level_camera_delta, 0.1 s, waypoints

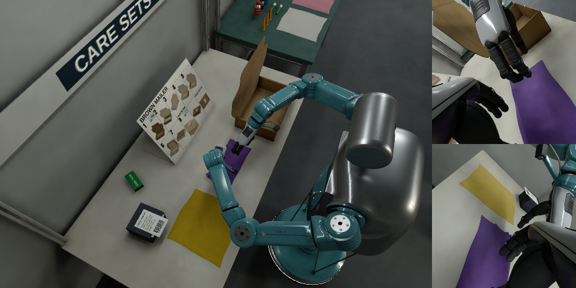R 125 1136 679, -7 100 5, -72 -2 -70, 55, tips 15 12 125, 21 82 125, 4 82 126. L 17 1138 616, -8 100 3, -20 1 -98, 55, tips 15 -12 124, 21 -82 125, 4 -82 125. Base. Camera 1228, 0 85 52, 100 0 0

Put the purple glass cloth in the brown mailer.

R490520470502469501501t500500500i500499500m500500500 L510520530499533503501t500501500i500500500m499501500 B500500500
